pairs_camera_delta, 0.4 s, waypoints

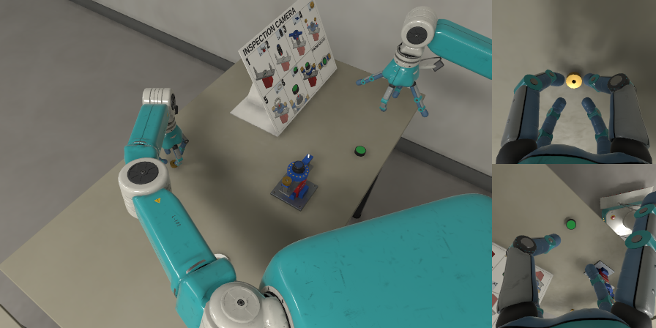R 380 -167 996, 0 62 78, -64 60 -48, 50, tips 0 -32 123, 93 0 111, 0 32 123, -95 0 110. L -215 -22 1107, 0 62 78, 79 -48 38, 37, tips 0 25 123, 25 0 123, 0 -25 123, -25 0 123. Camera 897, 0 -62 -78

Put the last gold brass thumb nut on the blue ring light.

R: position x=+0 y=+0 z=+0 grip=+1 thumb thumb_x=+0 thumb_y=+0 thumb_z=+0 index index_x=+3 index_y=+0 index_z=-3 middle middle_x=+0 middle_y=+0 middle_z=+0 ring ring_x=-2 ring_y=+0 ring_z=-1 | L: position x=+1 y=+20 z=+24 rotation rx=+0.0 ry=+0.1 rz=+0.1 thumb thumb_x=+0 thumb_y=+0 thumb_z=+0 index index_x=+0 index_y=+0 index_z=+0 middle middle_x=+0 middle_y=+0 middle_z=-1 ring ring_x=+0 ring_y=+0 ring_z=+0
